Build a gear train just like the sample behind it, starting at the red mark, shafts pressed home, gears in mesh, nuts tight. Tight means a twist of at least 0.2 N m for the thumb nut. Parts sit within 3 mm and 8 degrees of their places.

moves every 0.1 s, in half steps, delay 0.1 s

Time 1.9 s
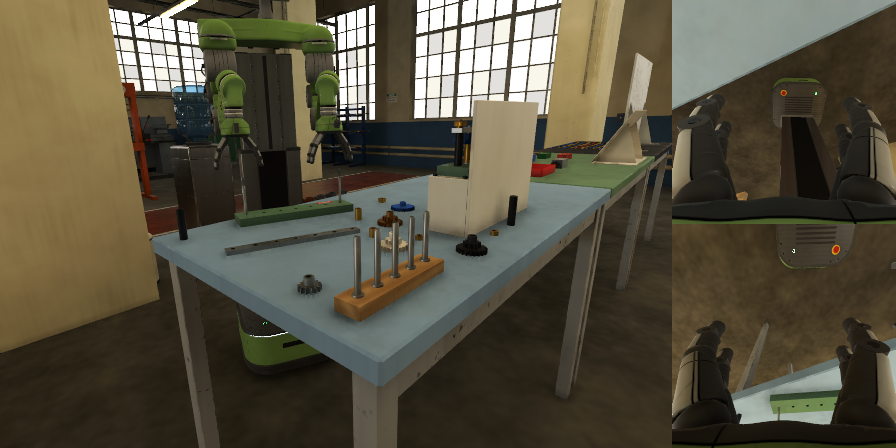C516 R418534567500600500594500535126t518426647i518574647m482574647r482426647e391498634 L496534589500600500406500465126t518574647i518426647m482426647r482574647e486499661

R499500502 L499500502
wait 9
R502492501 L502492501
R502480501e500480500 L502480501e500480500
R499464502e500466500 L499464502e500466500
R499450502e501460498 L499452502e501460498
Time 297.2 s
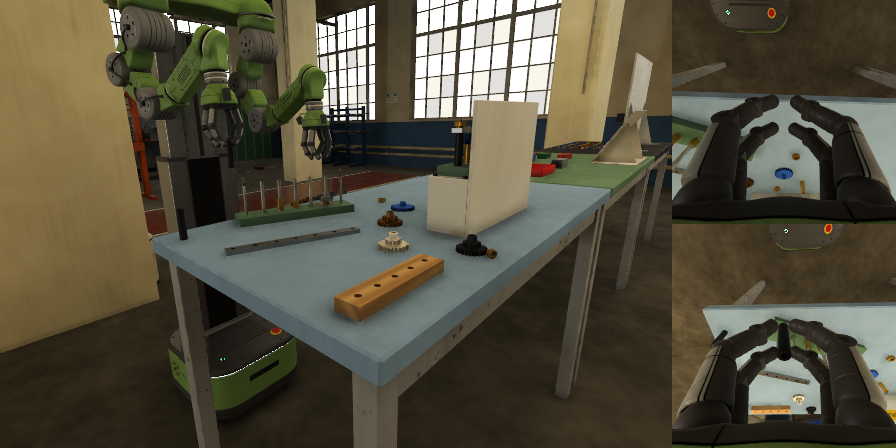C516 R425513512506600493570500571011t518487647i518513646m482513647r482486647e363484554 L485530576503600497570500572012t518514647i518486647m482486647r482514646e431498626

Rm500482491
Li500499500m500499500r500501500
L503500500500504500500
L506498499500508500500t500501500
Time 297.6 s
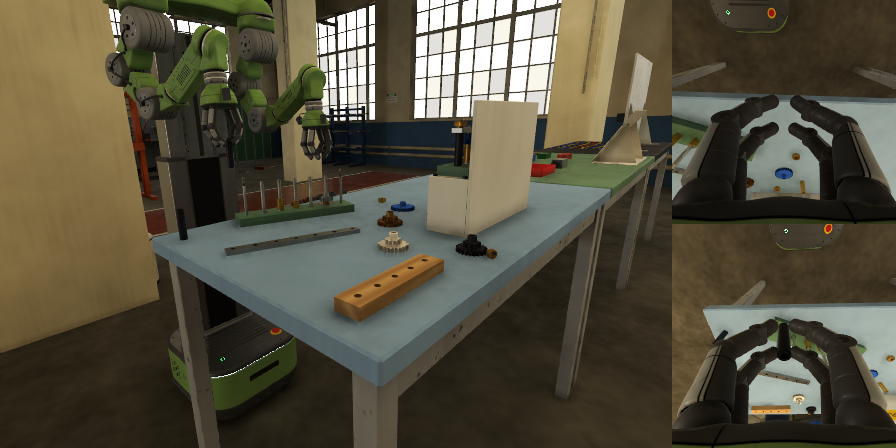C516 R425513512506600493570500571011t518487647i518513646m482514647r482486647e363484554 L485530576503600497570500571012t518514647i518486647m482486647r482514647e432498625

L511498498500512500500i500499500m500499500r500501500
L516498495502518501500t500501500
L522498494502526501500t500501500i500499500m500499500r500501500
L526498492503530500500i500499500m500499500r500501500
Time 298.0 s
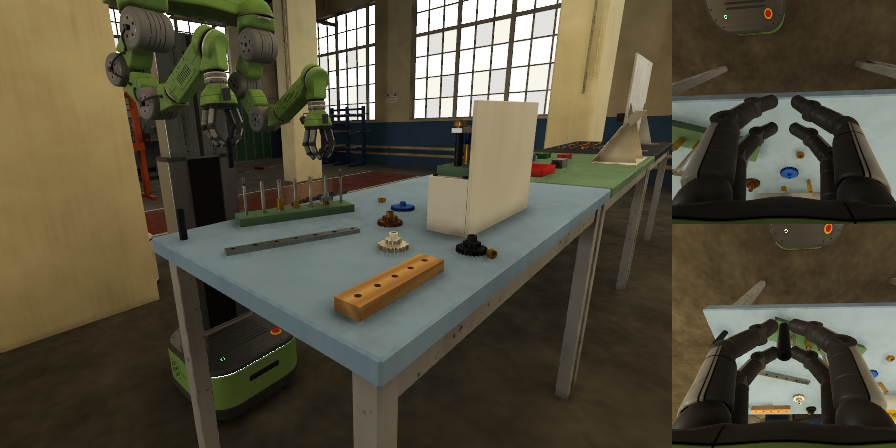C516 R425513512506600493570500571011t518487647i518513646m482514647r482486647e363484554 L488529575502600497578500563014t518515647i518485647m482485647r482515647e434496623

L530498490501532498500t500501500r500501500
L532498491500534500500i500499500m500499500r500501500
L530500492502536501500t500501500i500499500m500499500r500501500
L531500495503536500500r500501500
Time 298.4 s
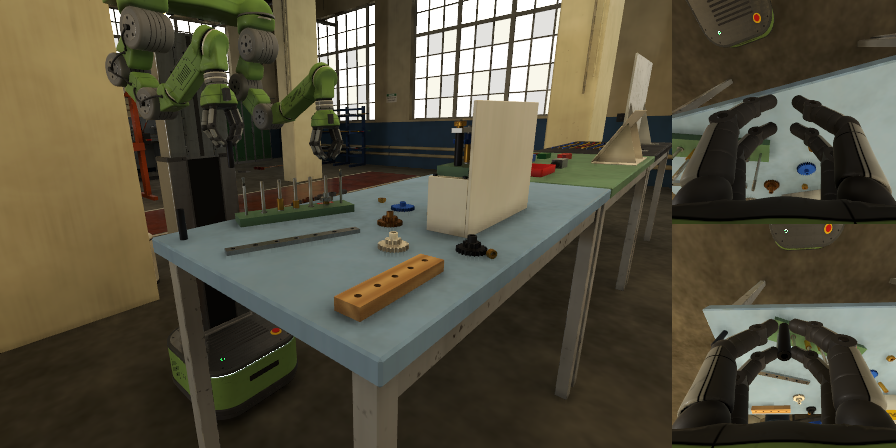C516 R425513512506600493570500571011t518487647i518513646m482514647r482486647e363484554 L495530573500600498591500542016t518516647i518484647m482484647r482516647e440494619

L530498500501534498500t500501500i500499500m500499500r500501500
L531498505500534500500r500501500
L527498510502536501500t500501500i500499500m500499500r500501500
L527496515501534498500m500499500
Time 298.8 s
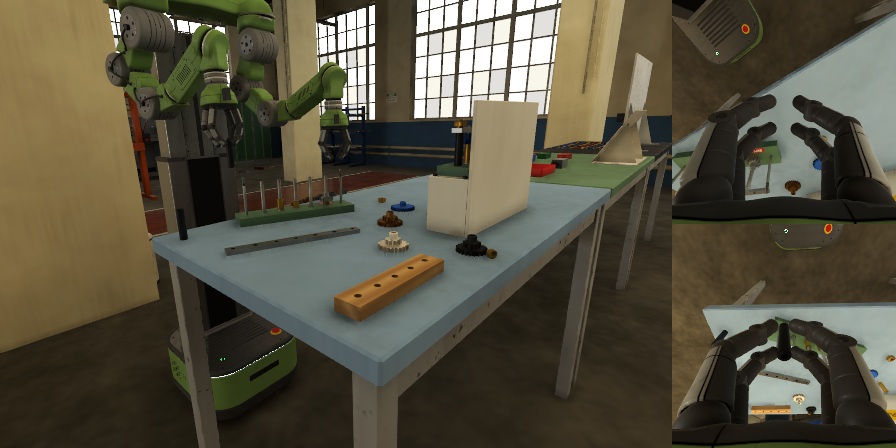C516 R425513512506600493570500571011t518487647i518513646m482514647r482486647e363484554 L502530573499600499599501516018t518517647i518483647m482483647r482517647e444491616

L524496518501534498500t500501500i500499500m500499500r500501500
L522498521500536500500m500499500
L521498523500536500500t500501500i500499500m500499500r500501500
L519498524498534499500
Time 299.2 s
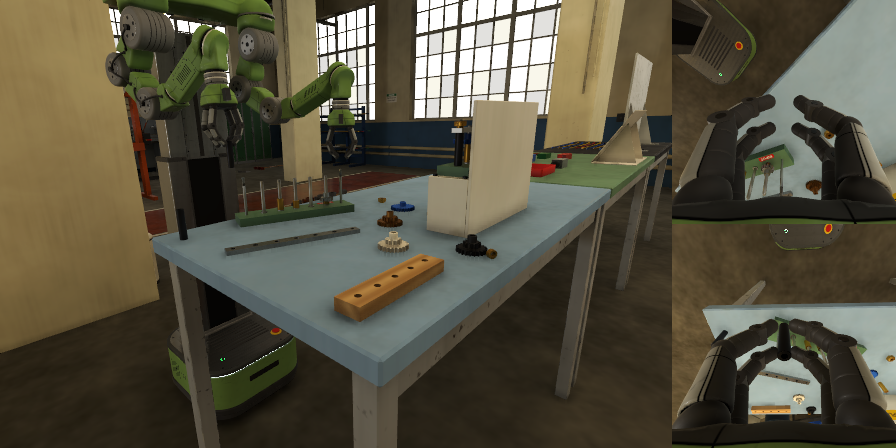C516 R425513512506600493570500571011t518487647i518513646m482514647r482486647e363484554 L508529577499600500599501486020t518518647i518482647m482482647r482518647e446489616

L519500529500534497500t500501500i500498500m500499500r500501500
L519500531501534498500i500499500
L520498534500536500500t500501500i500498500m500498500r500502500
L520498534500536500500i500499500m500499500r500501500
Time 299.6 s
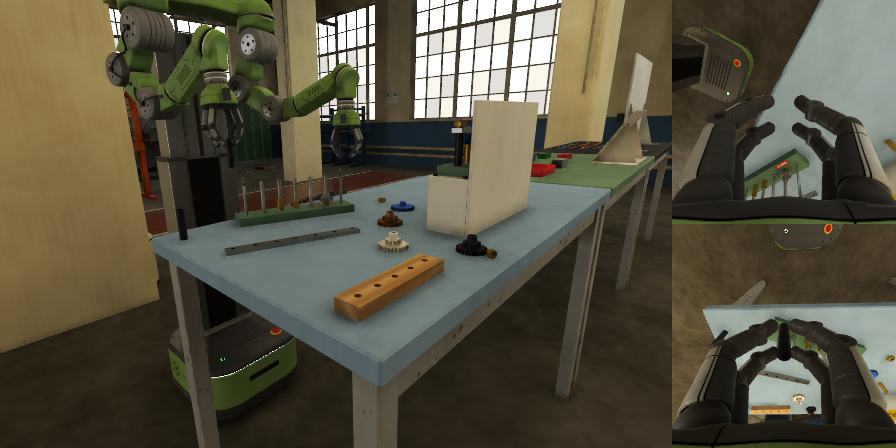C516 R425513512506600493570500571011t518487647i518513646m482514647r482486647e363484554 L512529583499600500593501464022t518519647i518481647m482481647r482519647e447487617

Re500502500 L520498534501534498500t500501500m500499500r500502500e502482507
L521498533501534498500r500501500
L520498534500534500500t500501500i500499500m500499500r500501500
L520498534500534500500e509502504
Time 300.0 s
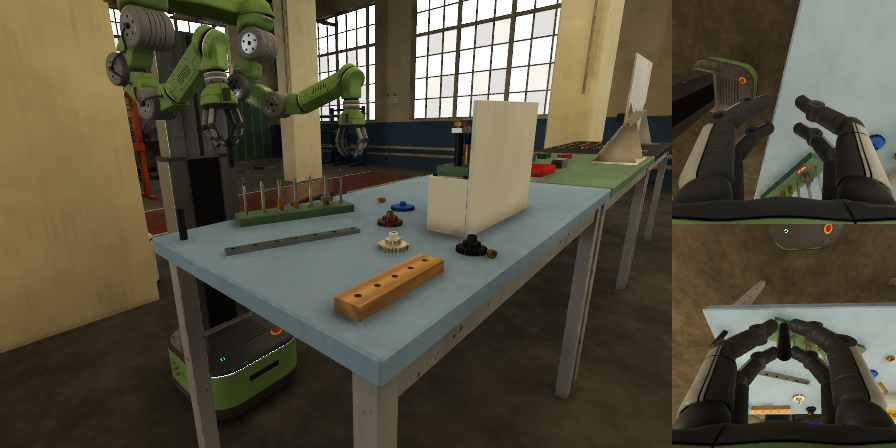C516 R425513512506600493570500571011t518487647i518513646m482514647r482486647e363485554 L518529591499600500579501438024t518520647i518480647m482480647r482520647e448484619

L521498535500536497500t500502500m500498500r500501500
L521498535501536498500t500501500m500499500
L520498534500534500500t500501500i500499500m500499500r500501500
L518498533500532500500
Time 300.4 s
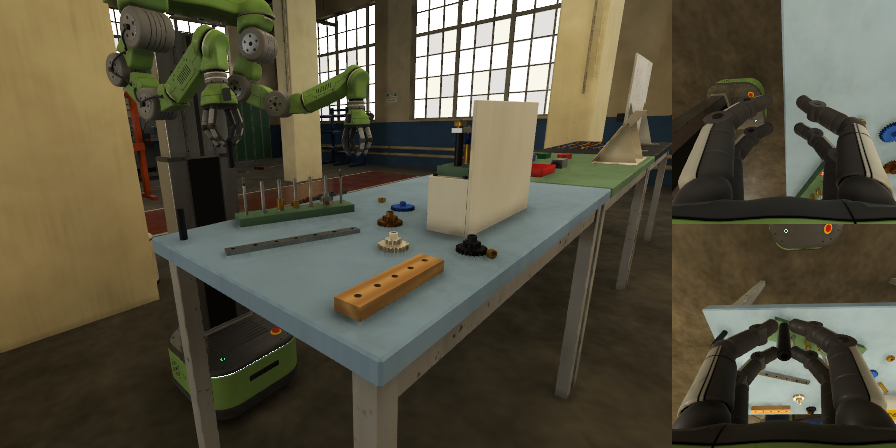C516 R425513512506600493570500571011t518487647i518513646m482514647r482486647e363485554 L522529597500600500562501422026t518521647i518479647m482479647r482521647e450484620

Rr500517493 L516498529500530500500t500501500i500498500m500499500r500501500e512504504
L514498525501526498500i500499500
L509500519501518498500t500501500i500498500m500498500r500502500
L505498514500512500500t500501500r500501500
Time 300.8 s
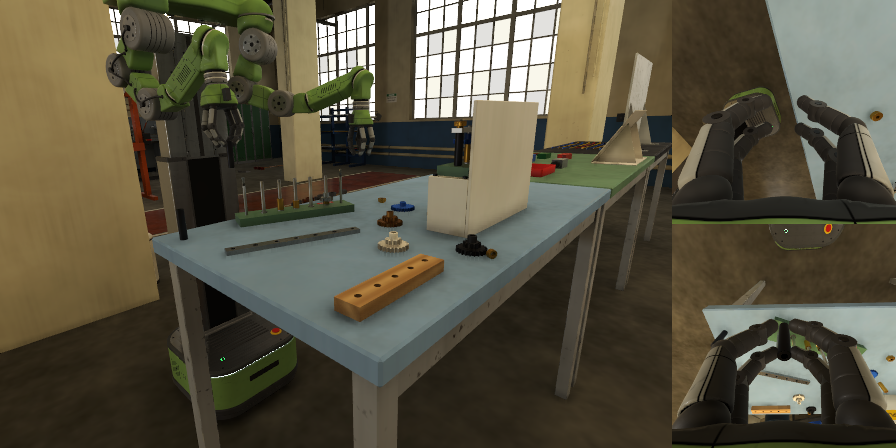C516 R425513512507600493570500571011t518487647i518513646m482513646r482486647e363485554 L526529603500600500543500410028t518522647i518478647m482478647r482522647e452484620

L501498508500508500500
hold
hold
Rr500518492
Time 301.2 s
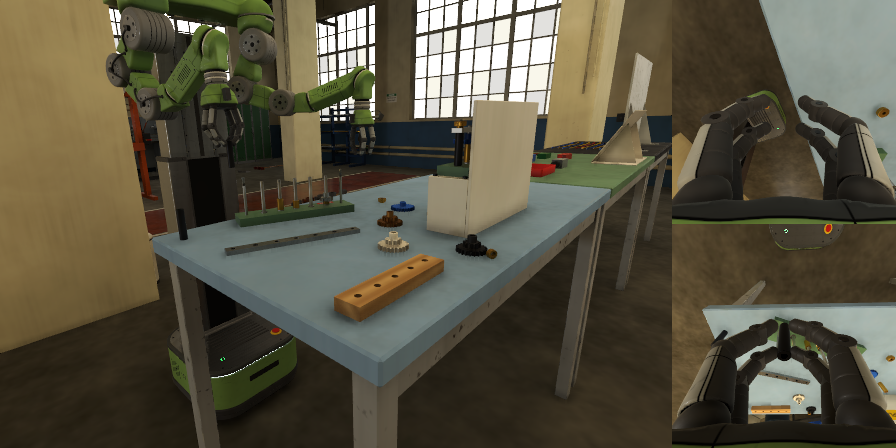C516 R425513512506600493570500571011t518487647i518513646m482513646r482486647e363485554 L526529604500600500540501408030t518523647i518477647m482477647r482523647e453483621

hold
hold
L497498500
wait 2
Rm500482492 B501500500
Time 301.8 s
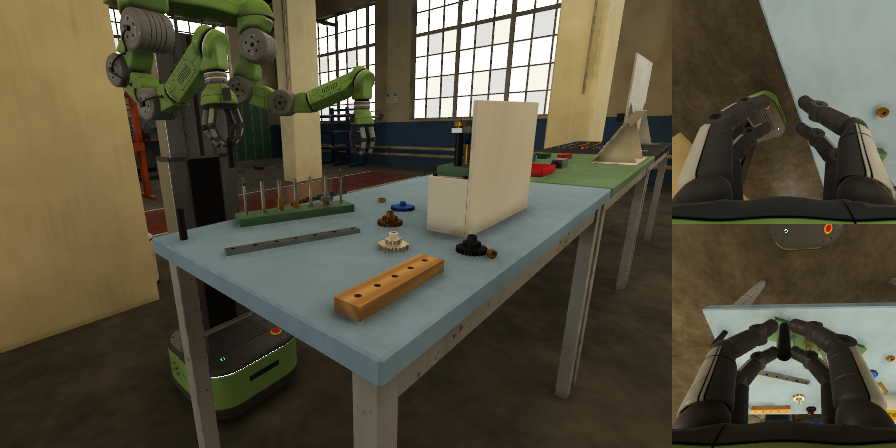C516 R425513512506600493570500571011t518487647i518513646m482513646r482486647e363485554 L526529604500600500540500408030t518523647i518477647m482477647r482523647e453483620

B505500500
L498500499 B512500500
B521501499
R504502495 B529501499
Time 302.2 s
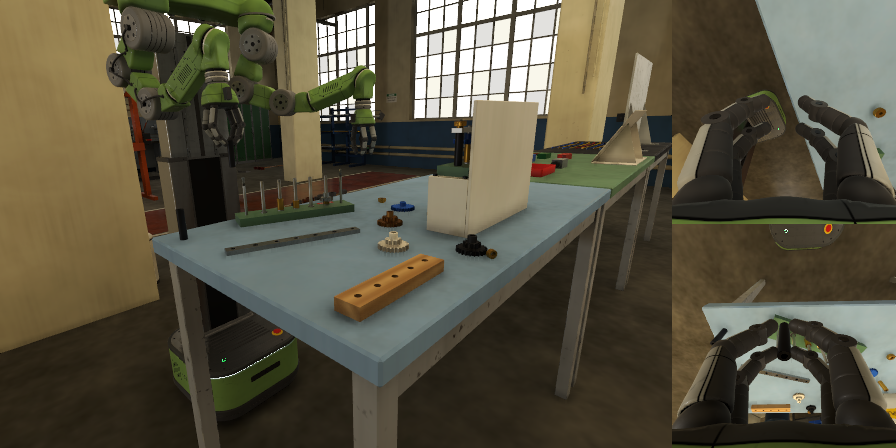C516 R428512510507600493570500571011t518487647i518513646m482513646r482486647e367485551 L529529601500600500540500408030t518523647i518477647m482477647r482523647e456483617

B535501499
B541501499
B547502499
B552502499
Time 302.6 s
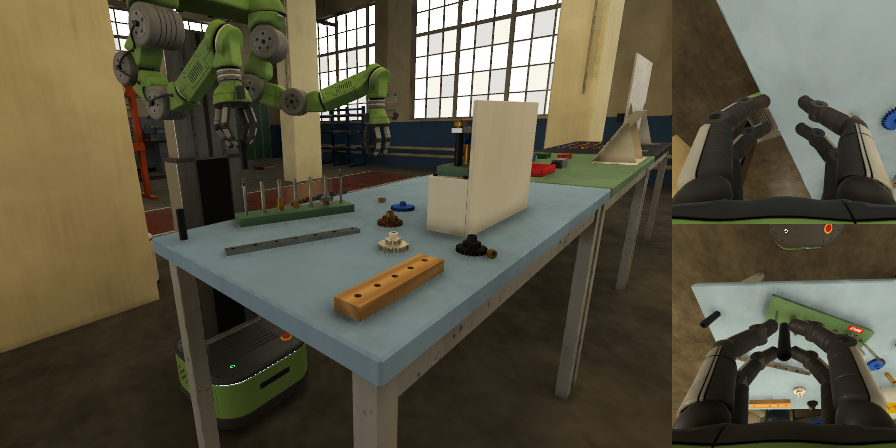C516 R441513497507600493570500571011t518487647i518513646m482513646r482486647e379485539 L543529589500600500540500408030t518523647i518477647m482477647r482523647e469483605

B555501499
B557501499
B559502499
B560502499
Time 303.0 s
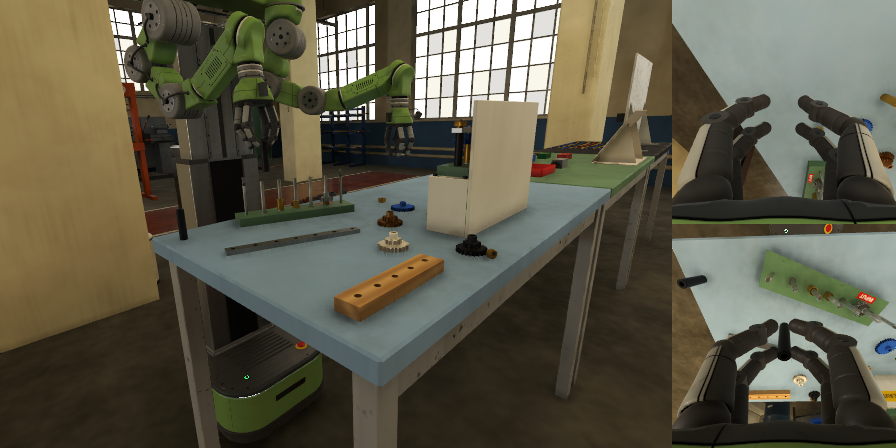C516 R461513478506600493570500571011t518487647i518513646m482513646r482486647e398485523 L563529569500600500540500408030t518523647i518477647m482477647r482523647e488483589

B559502499
B557501498
B554501498
B549501499
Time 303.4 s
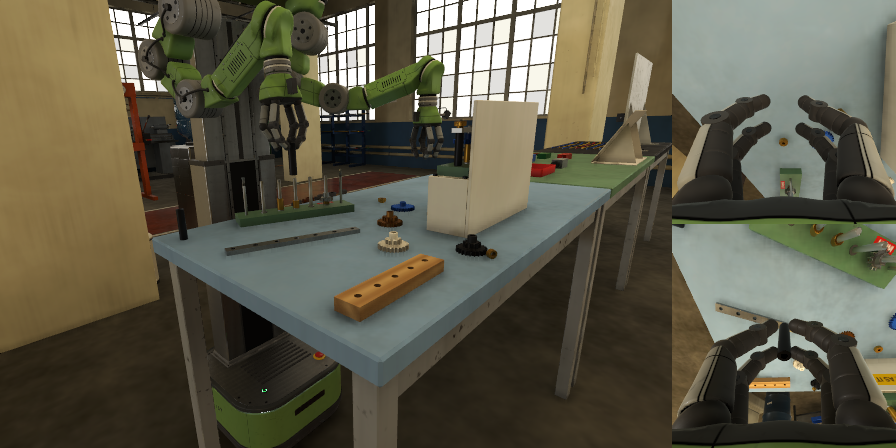C516 R479513461506600493571500571011t518487647i518513646m482513646r482486647e415485506 L582530552500600501539501408030t518523647i518477647m482477647r482523647e506483572

B545502499
Rm500483493 B539501499
B532501499
B525501500
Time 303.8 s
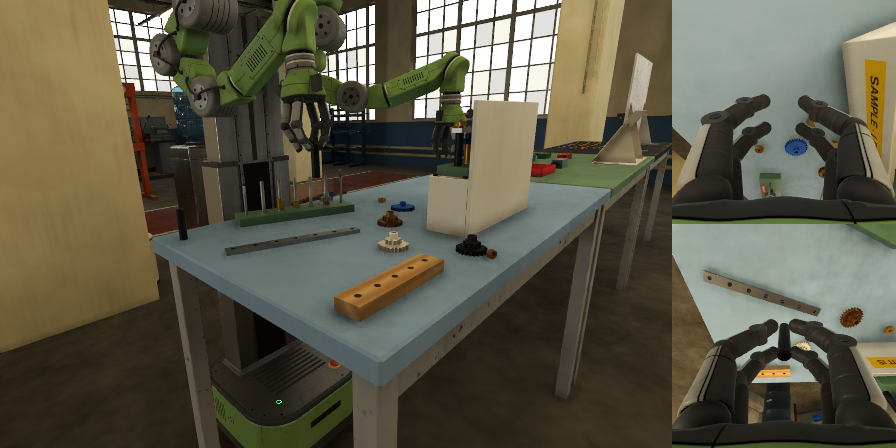C516 R491513451506600494571500570011t518487647i518513646m482514647r482486647e428485495 L593530541500600501539501408030t518523647i518477647m482477647r482523647e518483560

Rr500518491 B518501500
B510500500
hold
Rm500482492r500518492
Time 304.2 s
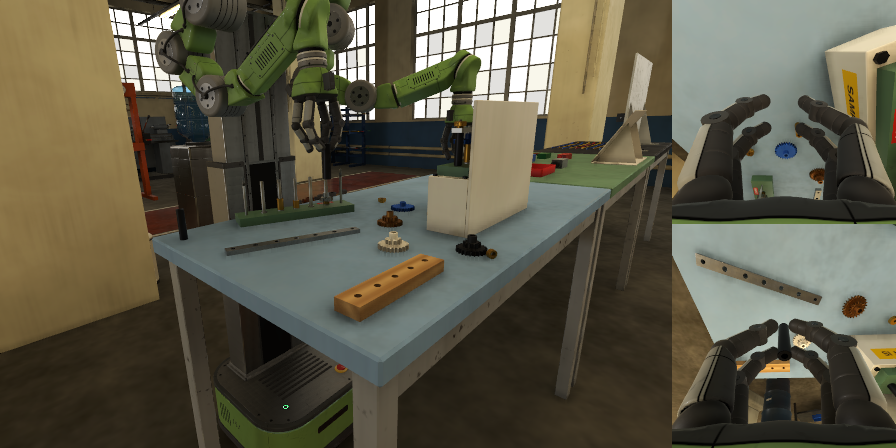C516 R493513448506600493571500570011t518487647i518513646m482514647r482487646e431485491 L596530539500600501539501408030t518523647i518477647m482477647r482523647e522483557

hold
hold
hold
hold
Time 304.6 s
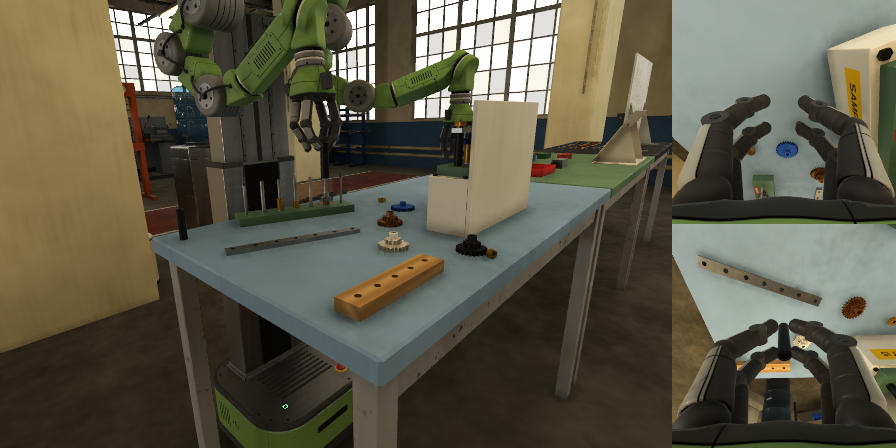C516 R493513448506600493571500570011t518487647i518513646m482514647r482487646e432485491 L595529539500600500539501408030t518523647i518477647m482477647r482523647e522483556

hold
hold
hold
R496498502r500518493
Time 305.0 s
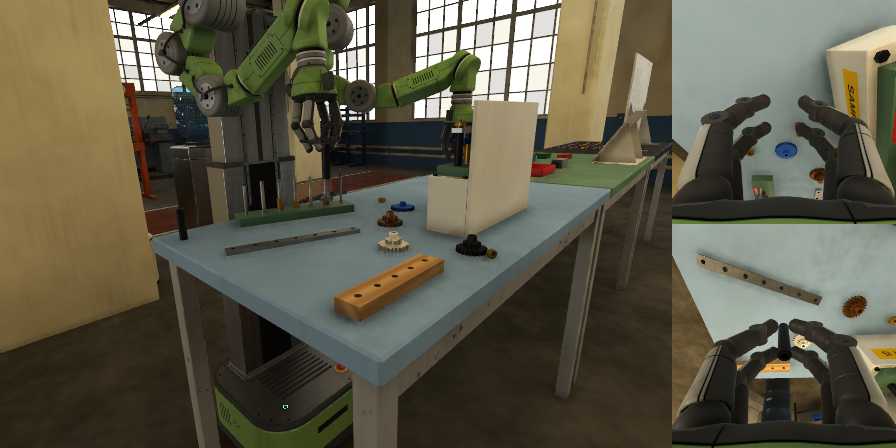C516 R493513448506600493571500570011t518487647i518513646m482514647r482487646e432485491 L596529539500600500539501408030t518523647i518477647m482477647r482523647e522483556

hold
hold
hold
hold
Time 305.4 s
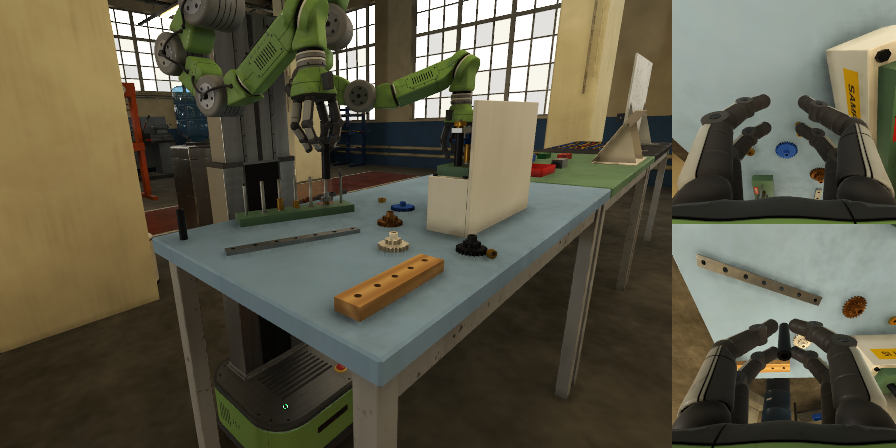C516 R493513448506600493571500570011t518487647i518513646m482514647r482486647e432485491 L596529539500600500539501408030t518523647i518477647m482477647r482523647e522483556

hold
hold
R497498508500496500500
R499500514500492500500
R500500520500490500500
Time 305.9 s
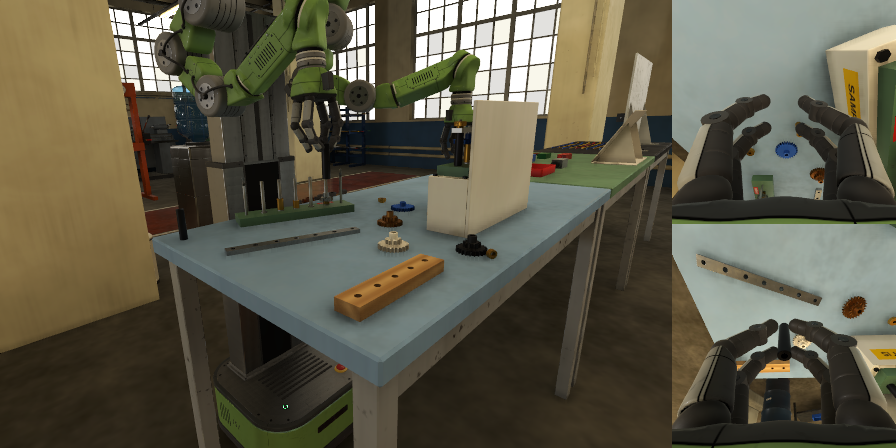C516 R493513449506600494570500572011t518487647i518513646m482514647r482486647e431485492 L595529539500600500539500408030t518523647i518477647m482477647r482523647e522483556

R502498524500486500500r500518492
R504498532500480500500
R502498541500476500500
R503498550500474500500
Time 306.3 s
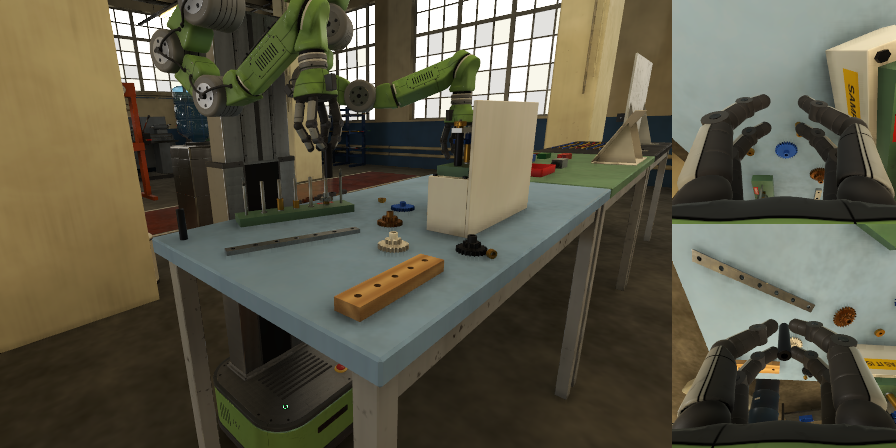C516 R494513455507600494560501580011t518487647i518513646m482514647r482486647e429484493 L596529539500600501539501408030t518523647i518477647m482477647r482523647e522483556

R504498555502470501500
R505498558503468500500
R505500558503466500500
R503500560500464500500m500482491
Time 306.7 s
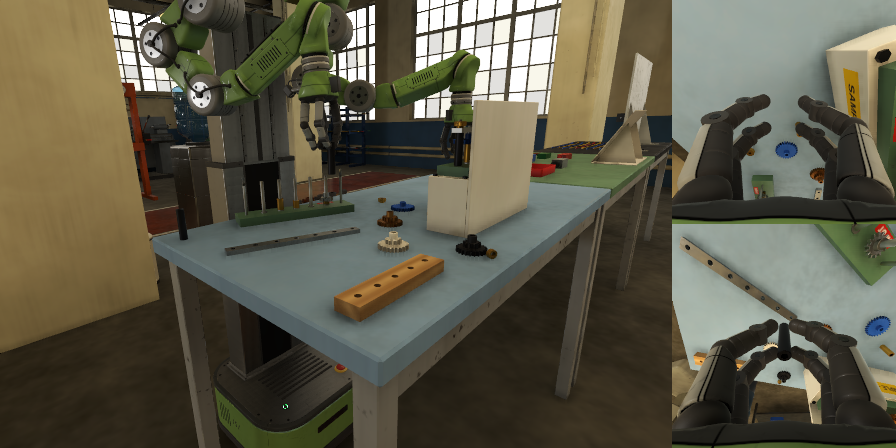C516 R495513467508600496541500591011t518487647i518513646m482514647r482486647e425484493 L596529539500600500539501408030t518523647i518477647m482477647r482523647e522483556

R505500561500464500500
R505498561502464501500
R505500561502464501500m500482492
R505500561503466500500
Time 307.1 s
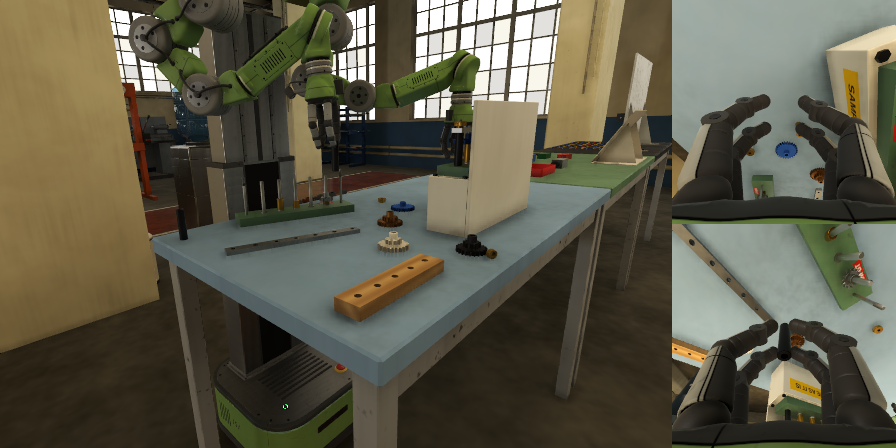C516 R497513480507600498515501599011t518487647i518513646m482513646r482486647e423483492 L596529539500600500539501408030t518523647i518477647m482477647r482523647e522483556

R505498561503466500500
R505498561502464501500
R505498561500464500500
R506498559501466498500
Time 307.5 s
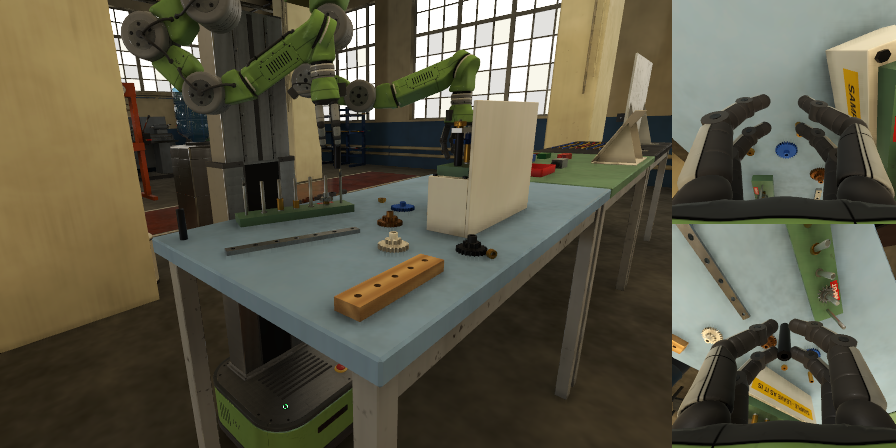C516 R498513493507600500488501599011t518487647i518513646m482513646r482486647e424483490 L596529539500600500539501408030t518523647i518477647m482477647r482523647e522483556

R506498559503466500500
R506500556502466501500
R505500554503470500500
R502502548503482500500m500482493
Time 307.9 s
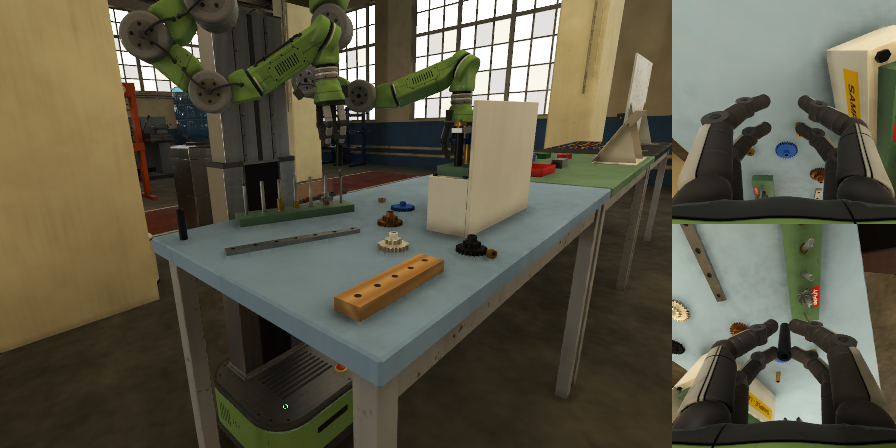C516 R500513506506600502464500593011t518487647i518513646m482513646r482486647e428483490 L596529539500600500539501408030t518523647i518477647m482477647r482523647e522483556

R500502544
R499502539
R498504530
R496504522
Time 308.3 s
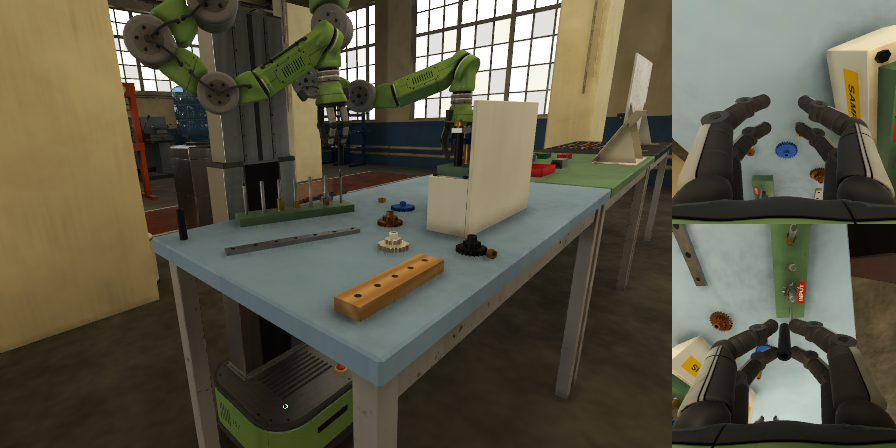C516 R501514516506600503459500591011t518487647i518513646m482514647r482486647e431484490 L596529539500600500539501408030t518523647i518477647m482477647r482523647e522483556

R497502515
hold
hold
R497498500
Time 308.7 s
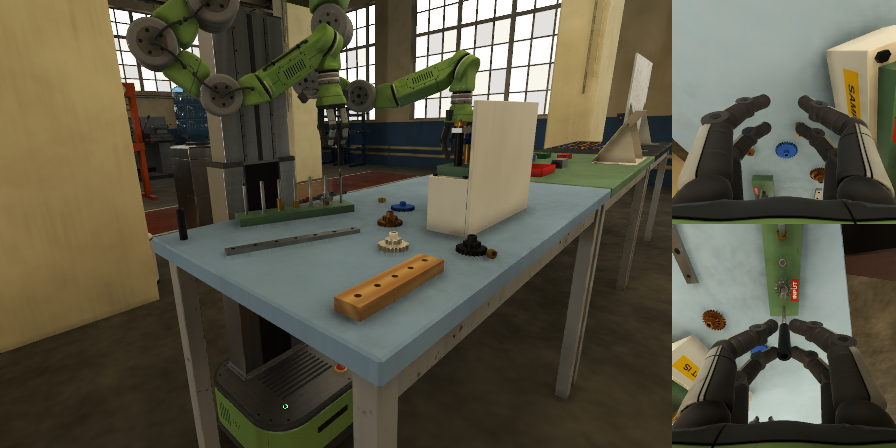C516 R501515517506600503459499591011t518487647i518513646m482514647r482486647e431485491 L596529539500600500539500408030t518523647i518477647m482477647r482523647e522483556

hold
hold
hold
Rr500518491
hold
